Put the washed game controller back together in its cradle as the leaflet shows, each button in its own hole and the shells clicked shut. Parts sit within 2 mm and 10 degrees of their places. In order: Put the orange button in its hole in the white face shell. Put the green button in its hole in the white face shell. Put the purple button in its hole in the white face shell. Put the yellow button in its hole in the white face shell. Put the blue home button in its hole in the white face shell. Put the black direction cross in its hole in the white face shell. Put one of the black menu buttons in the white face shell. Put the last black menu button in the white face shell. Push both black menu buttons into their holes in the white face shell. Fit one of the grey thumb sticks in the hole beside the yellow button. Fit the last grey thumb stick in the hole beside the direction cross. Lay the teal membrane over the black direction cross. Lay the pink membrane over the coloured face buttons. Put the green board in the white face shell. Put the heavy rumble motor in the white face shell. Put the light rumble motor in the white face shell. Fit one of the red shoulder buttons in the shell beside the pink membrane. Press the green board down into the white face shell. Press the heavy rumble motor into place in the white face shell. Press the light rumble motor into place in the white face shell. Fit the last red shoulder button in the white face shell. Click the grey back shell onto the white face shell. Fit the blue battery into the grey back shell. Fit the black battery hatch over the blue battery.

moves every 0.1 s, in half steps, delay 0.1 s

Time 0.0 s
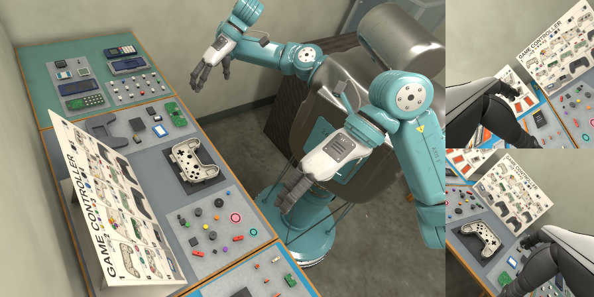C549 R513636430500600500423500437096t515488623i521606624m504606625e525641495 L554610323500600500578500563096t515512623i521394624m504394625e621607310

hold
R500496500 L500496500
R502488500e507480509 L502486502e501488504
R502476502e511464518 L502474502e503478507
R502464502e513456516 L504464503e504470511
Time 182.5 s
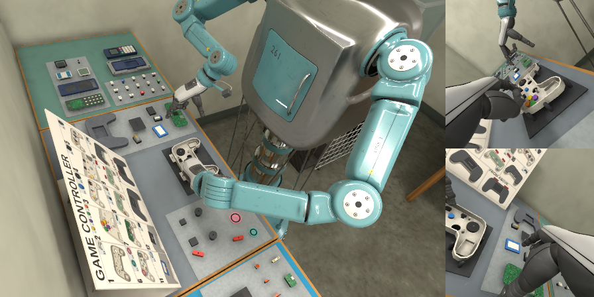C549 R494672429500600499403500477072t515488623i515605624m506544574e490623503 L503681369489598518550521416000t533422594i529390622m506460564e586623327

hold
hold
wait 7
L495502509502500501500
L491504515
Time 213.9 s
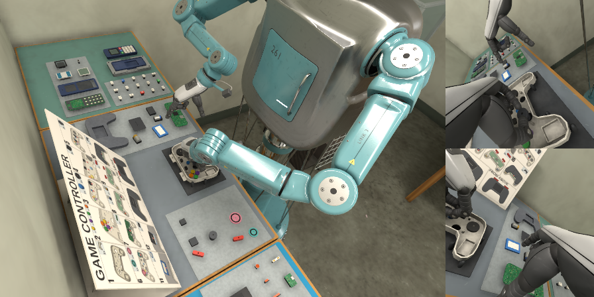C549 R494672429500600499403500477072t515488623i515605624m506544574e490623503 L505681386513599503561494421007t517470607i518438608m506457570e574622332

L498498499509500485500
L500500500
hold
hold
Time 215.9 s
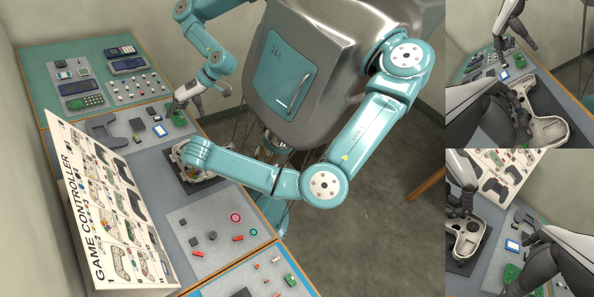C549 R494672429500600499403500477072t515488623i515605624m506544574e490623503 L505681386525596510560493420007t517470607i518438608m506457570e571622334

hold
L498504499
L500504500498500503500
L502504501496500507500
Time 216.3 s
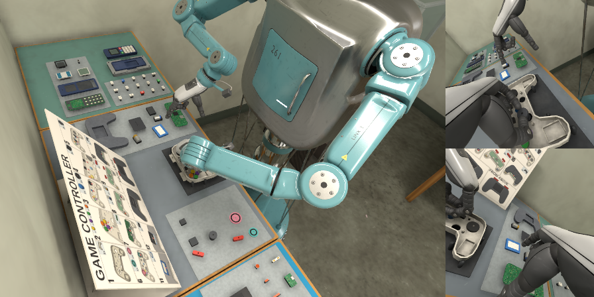C549 R494672429500600499403500477072t515488623i515605624m506544574e490623503 L505681385525596510560493420007t517470607i518438608m506457570e570621334

L504506500494500510500
L505508503492500514500
L505510503488500516500
L506510501487500518500
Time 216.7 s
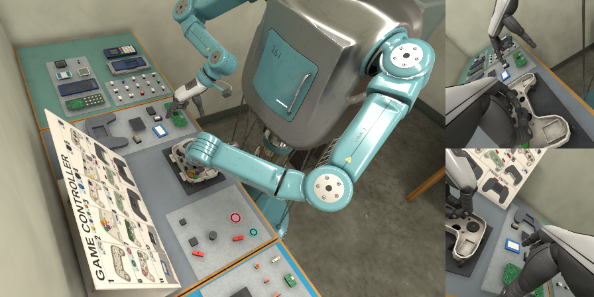C549 R494672429500600499403500477072t515488623i515605624m506544574e490623503 L505682386516599505560494421007t518470607i518438608m506457570e573622333

L506512501490500517500
L504512500492500514500
L503512499
hold
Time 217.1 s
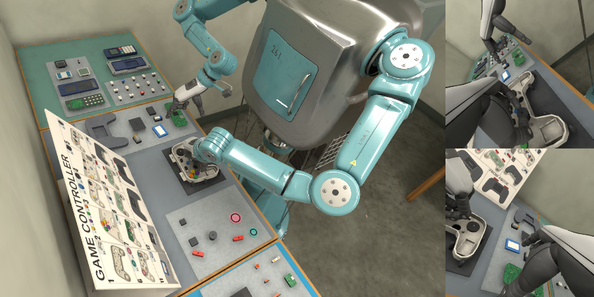C549 R494672429500600499403500477072t515488623i515605624m506544574e490623503 L506682386505600498561495421007t518470607i519438608m506457570e577623331

hold
hold
hold
hold
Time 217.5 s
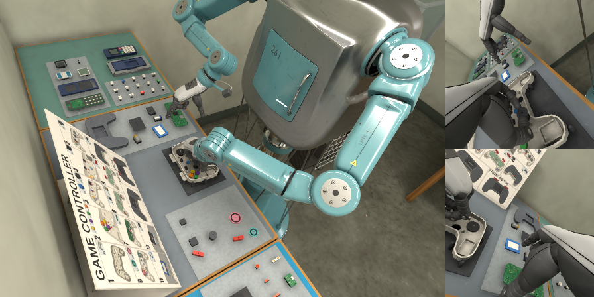C549 R494672429500600499403500477072t515488623i515605624m506544574e490623503 L506682386505600498561495421007t518470607i519438608m506457570e577623331

hold
hold
hold
hold
hold
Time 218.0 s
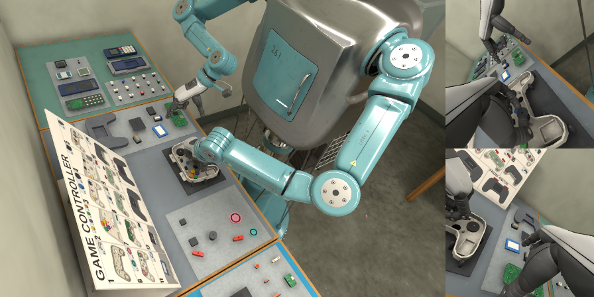C549 R494672429500600499403500477072t515488623i515605624m506544574e490623503 L506682386505600498561495421007t518470607i519438608m506457570e577623331

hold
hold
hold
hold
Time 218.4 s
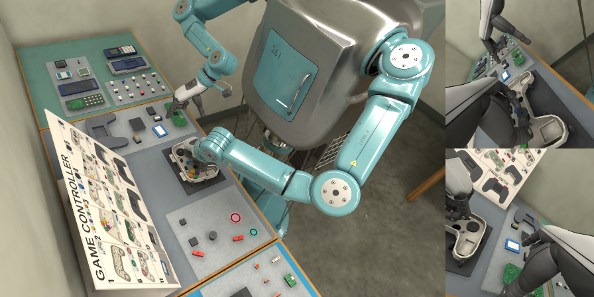C549 R494672429500600499403500477072t515488623i515605624m506544574e490623503 L506682386505600498561495421007t518470607i519438608m506457570e577623331

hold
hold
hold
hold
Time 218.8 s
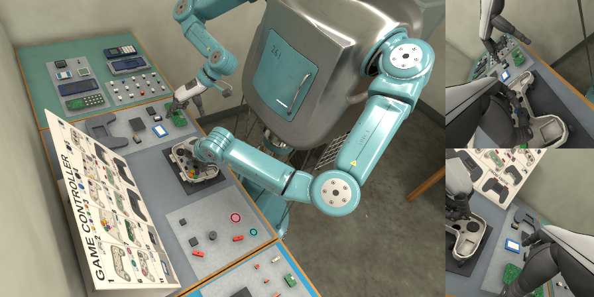C549 R494672429500600499403500477072t515488623i515605624m506544574e490623503 L506682386505600498561495421007t518470607i519438608m506457570e577623331

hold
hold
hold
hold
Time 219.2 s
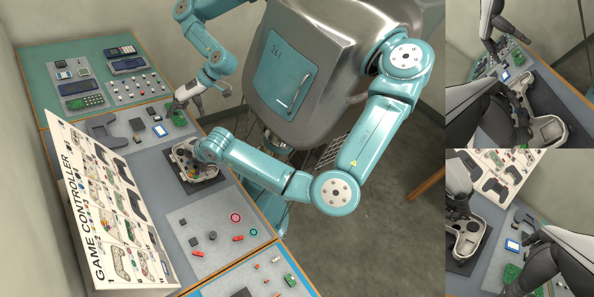C549 R494672429500600499403500477072t515488623i515605624m506544574e490623503 L506682386505600498561495421007t518470607i519438608m506457570e577623331

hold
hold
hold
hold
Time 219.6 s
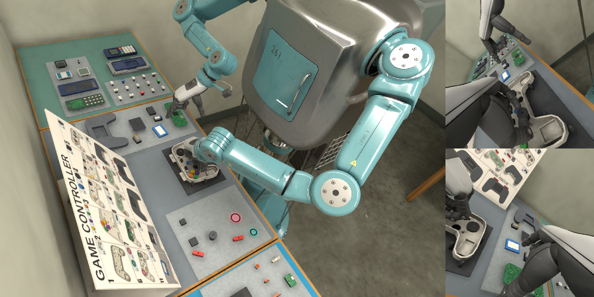C549 R494672429500600499403500477072t515488623i515605624m506544574e490623503 L506682386505600498561495421007t518470607i519438608m506457570e577623331

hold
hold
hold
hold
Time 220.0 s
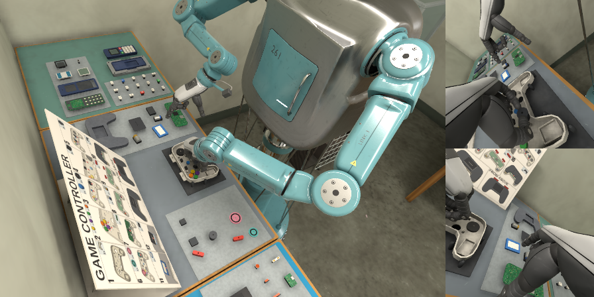C549 R494672429500600499403500477072t515488623i515605624m506544574e490623503 L506682386505600498561495421007t518470607i519438608m506457570e577623331

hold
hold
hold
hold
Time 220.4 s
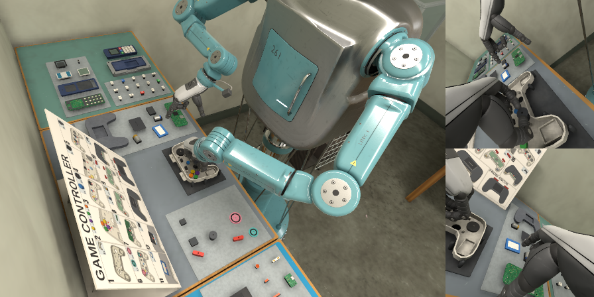C549 R494672429500600499403500477072t515488623i515605624m506544574e490623503 L506682386505600498561495421007t518470607i519438608m506457570e577623331

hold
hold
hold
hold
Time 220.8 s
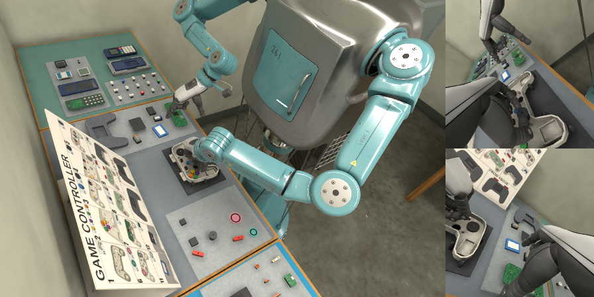C549 R494672429500600499403500477072t515488623i515605624m506544574e490623503 L506682386505600498561495421007t518470607i519438608m506457570e577623331

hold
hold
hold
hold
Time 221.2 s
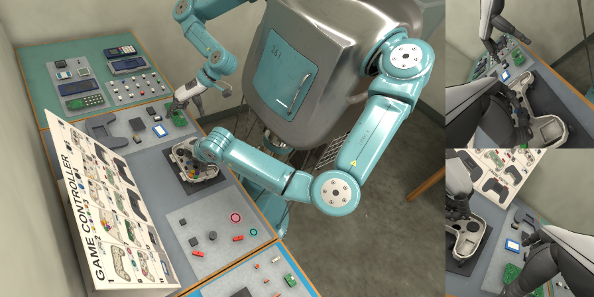C549 R494672429500600499403500477072t515488623i515605624m506544574e490623503 L506682386505600498561495421007t518470607i519438608m506457570e577623331

L499506495
L499504495
hold
hold
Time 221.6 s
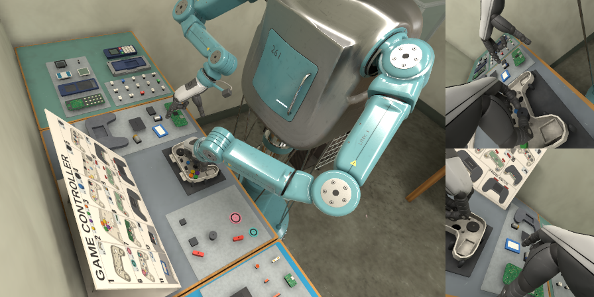C549 R494672429500600499403500477072t515488623i515605624m506544574e490623503 L506682386505600498561495421007t518470607i519438608m506457570e577623331

hold
hold
hold
hold
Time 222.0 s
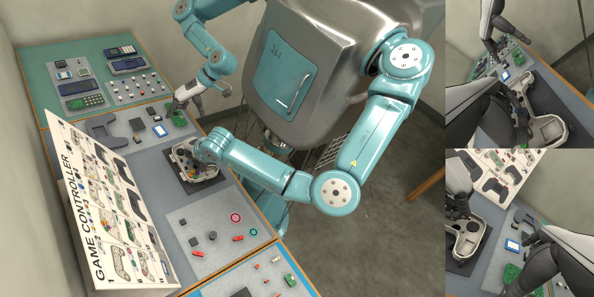C549 R494672429500600499403500477072t515488623i515605624m506544574e490623503 L506682386505600498561495421007t518470607i519438608m506457570e577623331

hold
hold
hold
hold
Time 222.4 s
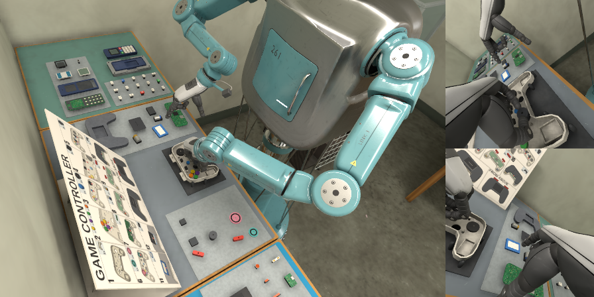C549 R494672429500600499403500477072t515488623i515605624m506544574e490623503 L506682386505600498561495421007t518470607i519438608m506457570e577623331

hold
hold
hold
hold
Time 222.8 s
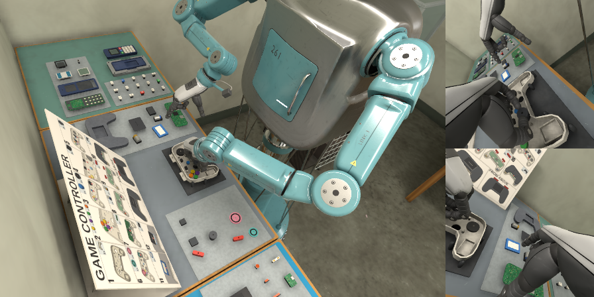C549 R494672429500600499403500477072t515488623i515605624m506544574e490623503 L506682386505600498561495421007t518470607i519438608m506457570e577623331

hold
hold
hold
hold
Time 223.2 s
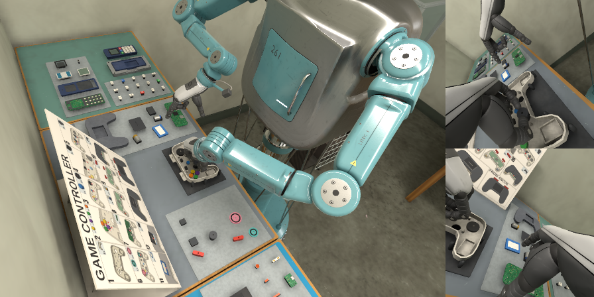C549 R494672429500600499403500477072t515488623i515605624m506544574e490623503 L506682386505600498561495421007t518470607i519438608m506457570e577623331

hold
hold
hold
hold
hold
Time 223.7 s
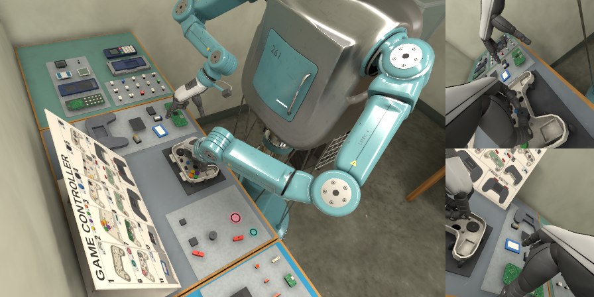C549 R494672429500600499403500477072t515488623i515605624m506544574e490623503 L506682386505600498561495421007t518470607i519438608m506457570e577623331

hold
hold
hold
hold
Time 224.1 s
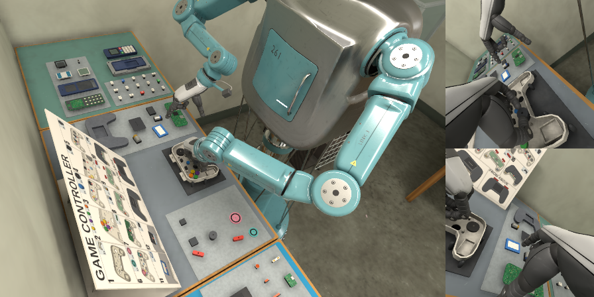C549 R494672429500600499403500477072t515488623i515605624m506544574e490623503 L506682386505600498561495421007t518470607i519438608m506457570e577623331

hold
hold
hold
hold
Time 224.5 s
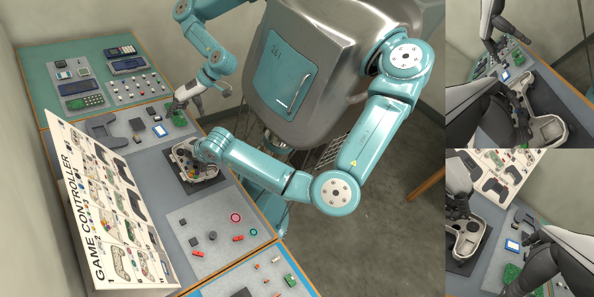C549 R494672429500600499403500477072t515488623i515605624m506544574e490623503 L506682386505600498561495421007t518470607i519438608m506457570e577623331

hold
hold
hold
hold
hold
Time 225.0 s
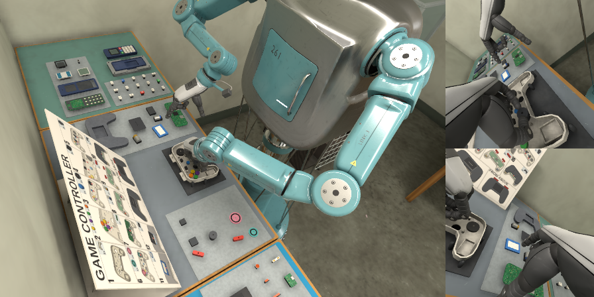C549 R494672429500600499403500477072t515488623i515605624m506544574e490623503 L506682386505600498561495421007t518470607i519438608m506457570e577623331

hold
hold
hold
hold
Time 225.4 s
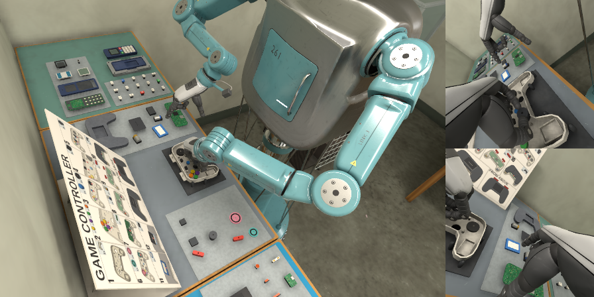C549 R494672429500600499403500477072t515488623i515605624m506544574e490623503 L506682386505600498561495421007t518470607i519438608m506457570e577623331

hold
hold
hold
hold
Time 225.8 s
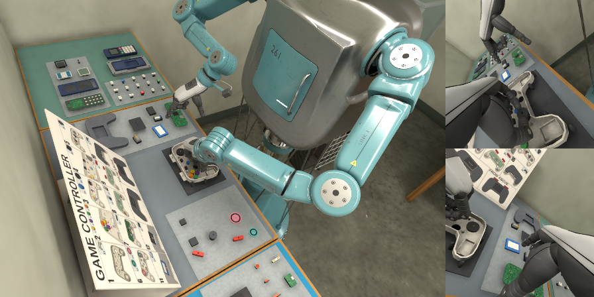C549 R494672429500600499403500477072t515488623i515605624m506544574e490623503 L506682386505600498561495421007t518470607i519438608m506457570e577623331

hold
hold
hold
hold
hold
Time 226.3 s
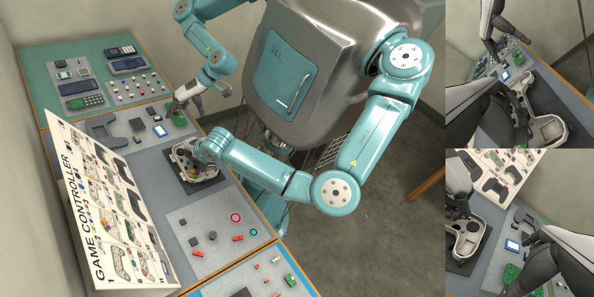C549 R494672429500600499403500477072t515488623i515605624m506544574e490623503 L506682386505600498561495421007t518470607i519438608m506457570e577623331

L499504495
L497504493
L497506493
hold
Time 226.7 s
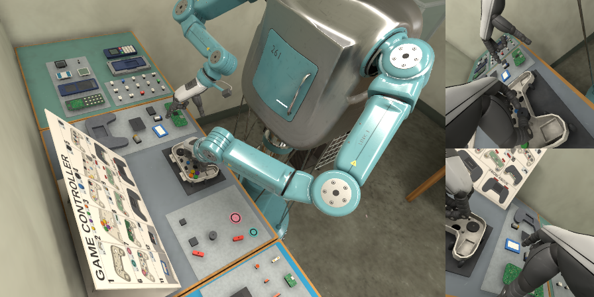C549 R494672429500600499403500477072t515488623i515605624m506544574e490623503 L506682386505600498561495421007t518470607i519438608m506457570e577623331

L499510495
hold
L499510497
L499510497
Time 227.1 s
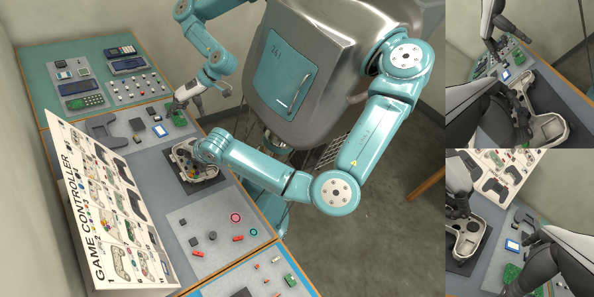C549 R494672429500600499403500477072t515488623i515605624m506544574e490623503 L506682386505600498561495421007t518470606i519438608m506457570e577623331

hold
hold
hold
hold
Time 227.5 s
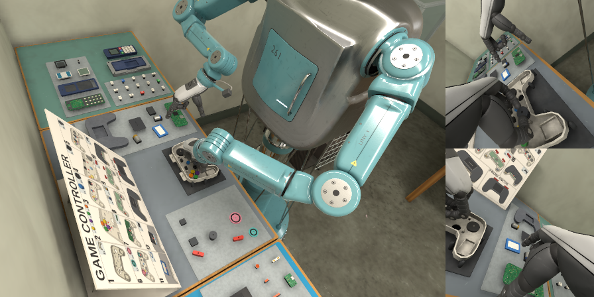C549 R494672429500600499403500477072t515488623i515605624m506544574e490623503 L506682385505600498561495421007t518470606i518438608m506457570e577623331

hold
hold
hold
hold
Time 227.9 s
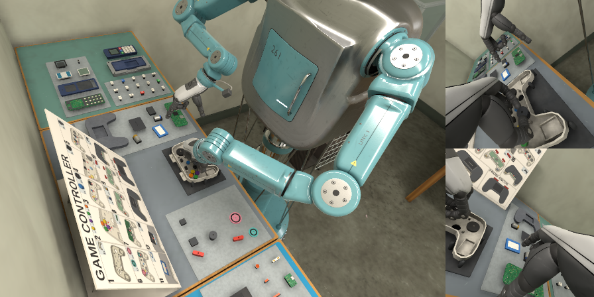C549 R494672429500600499403500477072t515488623i515605624m506544574e490623503 L506682385505600498561495421007t518470606i518438608m506457570e577623331

hold
hold
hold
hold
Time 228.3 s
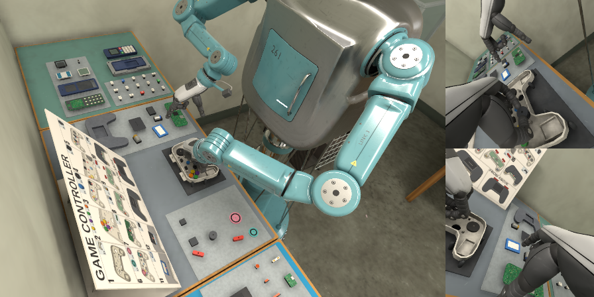C549 R494672429500600499403500477072t515488623i515605624m506544574e490623503 L506682385505600498561495421007t518470606i518438608m506457570e577623331

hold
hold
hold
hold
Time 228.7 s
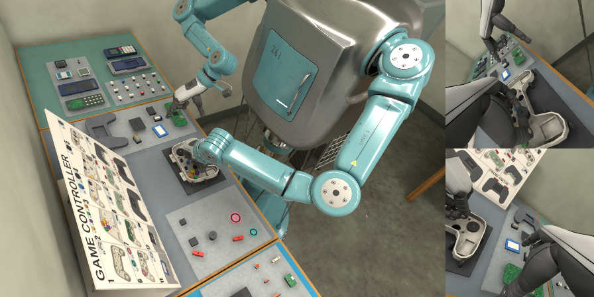C549 R494672429500600499403500477072t515488623i515605624m506544574e490623503 L506682385505600498561495421007t518470606i518438608m506457570e577623331

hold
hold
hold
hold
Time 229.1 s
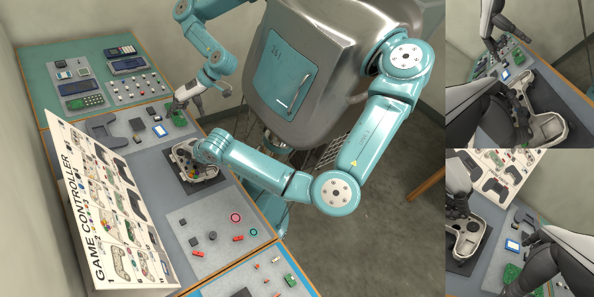C549 R494672429500600499403500477072t515488623i515605624m506544574e490623503 L506682385505600498561495421007t518470606i518438608m506457570e577623331

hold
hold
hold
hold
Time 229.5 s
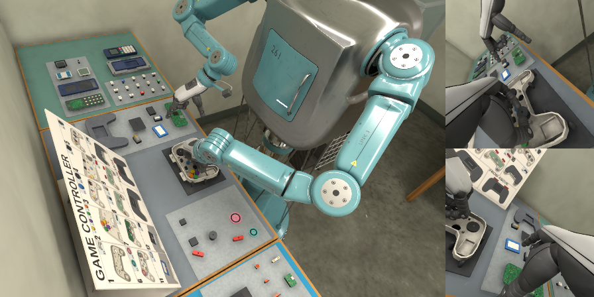C549 R494672429500600499403500477072t515488623i515605624m506544574e490623503 L506682385505600498561495421007t518470606i518438608m506457570e577623331

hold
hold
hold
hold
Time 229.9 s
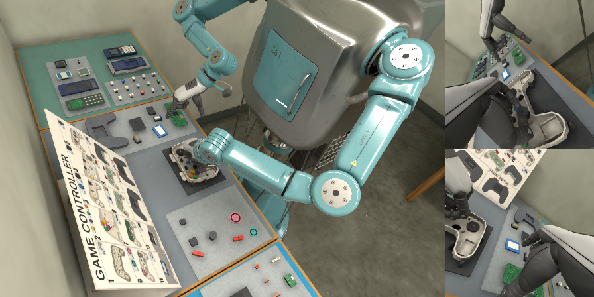C549 R494672429500600499403500477072t515488623i515605624m506544574e490623503 L506682385505600498561495421007t518470606i518438608m506457570e577623331

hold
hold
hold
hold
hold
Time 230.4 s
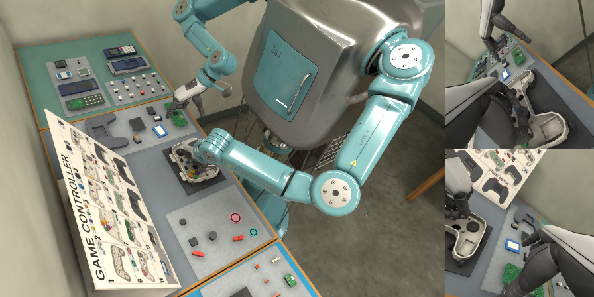C549 R494672429500600499403500477072t515488623i515605624m506544574e490623503 L506683385505600498561495421007t518470606i518438608m506457570e577623331

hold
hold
L498504499
L500502500i500501500
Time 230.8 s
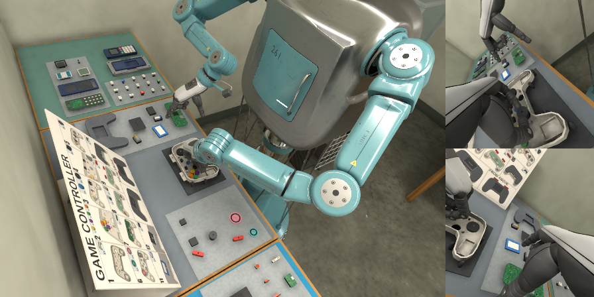C549 R494672429500600499403500477072t515488623i515605624m506544574e490623503 L506683386505600498561495421007t518470606i518438608m506457570e577623331

Lt500501500i500499500
hold
L497502501t500503500i500498500
L497500501t500503501i500498500e496494495
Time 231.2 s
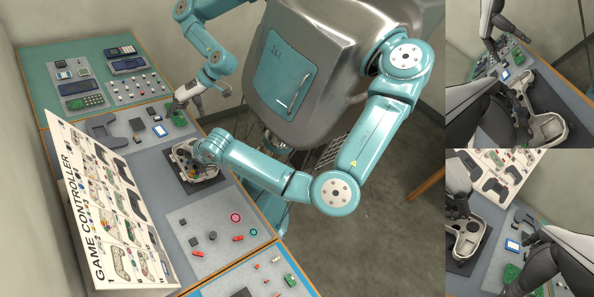C549 R494672429500600499403500477072t515488623i515605624m506544574e490623503 L506683386505600497561495421008t518470606i518437608m506457570e577623331

L500494500t500504500i500496500
L500486500t499502500i499496500m500500502
L500480500m500500503
L501476498m500500503
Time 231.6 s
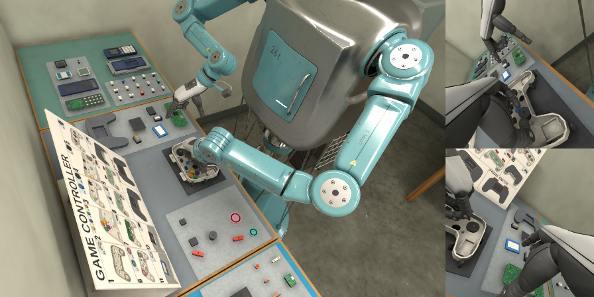C549 R494672429500600499403500477072t515488623i515605624m506544574e490623503 L506681386505600497561495421014t518474606i518433608m506457570e576622330

L501484498m500500503
hold
hold
hold
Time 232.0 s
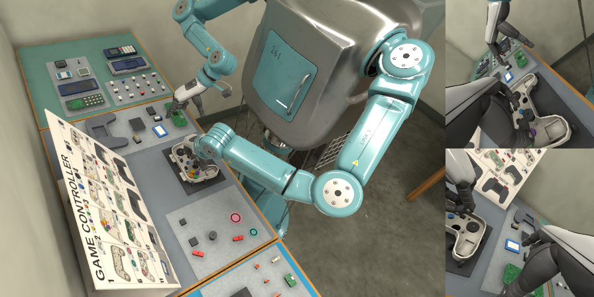C549 R494672429500600499403500477072t515488623i515605624m506544574e490623503 L506678385505600497561495421015t517474606i517432608m506457574e576620329

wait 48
L503504502493500512500
L507508504484502526500
L509510505481502531500
L507510507481502531500
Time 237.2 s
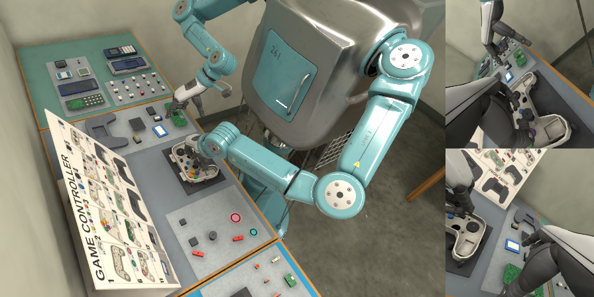C549 R494672429500600499403500477072t515488623i515605624m506544574e490623503 L506679386496600492561496421015t517474606i517432608m506457574e579622328

L506510506483502527500
L505512503488502520500
L502512501493502512500
L500510500
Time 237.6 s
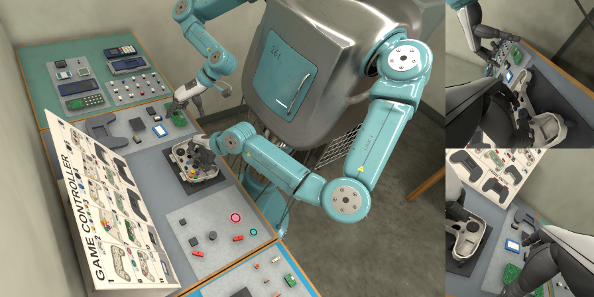C549 R494672429500600499403500477072t515488623i515605624m506544574e490623503 L507681386477595480560498420015t517474606i517432608m506457574e585626329

L498506499
hold
hold
hold
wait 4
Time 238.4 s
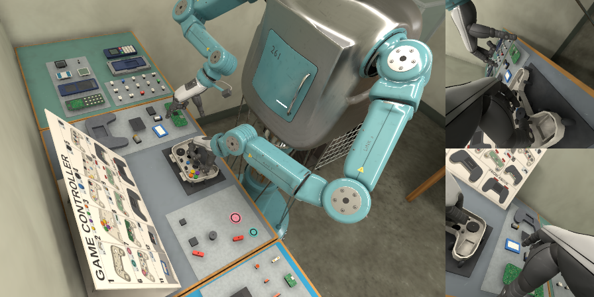C549 R494672429500600499403500477072t515488623i515605624m506544574e490623503 L506682386475595479560498420015t517474606i517432608m506457574e586627330

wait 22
Lt500498500i500503500
Lt500495500i500505500
Li500505500
Li501505500
Li501505500
